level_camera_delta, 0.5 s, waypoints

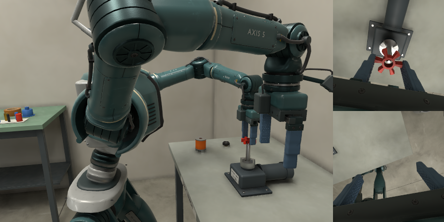R 216 200 452, 0 100 0, -2 0 -100, 110. L 300 333 848, 0 100 0, 13 0 -99, 53. Base. Camera 523, -1 25 97, 100 3 0

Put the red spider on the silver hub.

L501513500500500500490 B500500500
